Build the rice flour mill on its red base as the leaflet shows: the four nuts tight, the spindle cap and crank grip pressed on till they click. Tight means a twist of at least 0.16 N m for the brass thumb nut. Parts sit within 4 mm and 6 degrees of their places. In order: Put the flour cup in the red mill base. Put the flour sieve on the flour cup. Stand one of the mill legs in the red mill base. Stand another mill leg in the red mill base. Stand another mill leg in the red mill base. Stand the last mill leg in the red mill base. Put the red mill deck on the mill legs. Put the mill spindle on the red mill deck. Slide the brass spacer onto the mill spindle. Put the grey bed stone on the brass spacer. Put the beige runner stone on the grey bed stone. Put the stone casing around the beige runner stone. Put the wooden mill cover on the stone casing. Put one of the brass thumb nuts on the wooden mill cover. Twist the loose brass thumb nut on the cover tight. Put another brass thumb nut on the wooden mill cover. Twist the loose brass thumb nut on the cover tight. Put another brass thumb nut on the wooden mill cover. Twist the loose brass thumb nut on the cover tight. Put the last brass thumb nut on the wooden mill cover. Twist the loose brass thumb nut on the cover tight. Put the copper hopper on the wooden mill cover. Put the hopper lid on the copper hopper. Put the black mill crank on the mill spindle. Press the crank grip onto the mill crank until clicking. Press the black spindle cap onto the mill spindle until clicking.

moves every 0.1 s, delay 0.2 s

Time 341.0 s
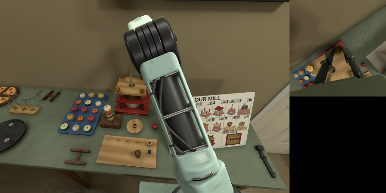C546 R501623412505598519596501471035e505532315 E504546

R500500500500450500500
R500500499500450501500
R500500499499450500500
R500501500499453500485
R500501500500468500500
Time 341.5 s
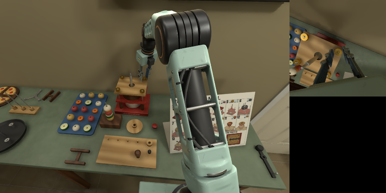C546 R501623411488598516578500562035e519528317 E504546

R500500500500489500500
R500500500500517500500
R500500500500540500500
R500499500501550500493
R501499500500552500500e471496487
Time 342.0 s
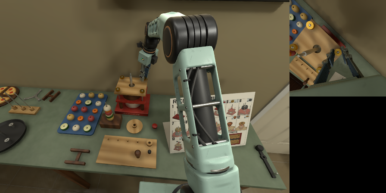C546 R501623411486598513566500575027e524530320 E504546

R501499500500552501504
R500499500500552500500
R500498500501551500500
R500498500501551500500
R500499500501552501500
